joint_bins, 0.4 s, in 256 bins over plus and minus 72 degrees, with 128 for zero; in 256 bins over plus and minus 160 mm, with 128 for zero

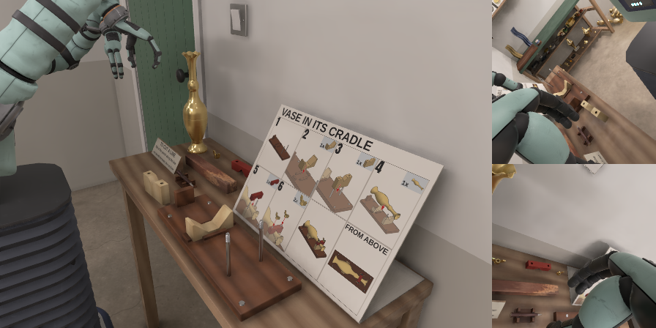R joints 143 37 -94 98 -119 120 -100, 446 0 343, 0 0 -100, 79 -61 0, 46, tips 13 11 105, 18 69 106, 3 70 105. L joints 76 61 -27 113 151 -109 12, 399 129 302, 0 0 -100, 13 99 0, 55, tips 13 -5 105, 18 -72 105, 3 -73 105. Torso joints 205. Base. Camera 130 -987 522, 49 75 -44, 84 -55 0

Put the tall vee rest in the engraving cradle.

123 121 121 123 132 149 161 128 128 132 128 128 124 128 128 124 128 128 128 128 128 128 128 128 173 128 128 128 128 128 128 128 128 128 128 128 128 128
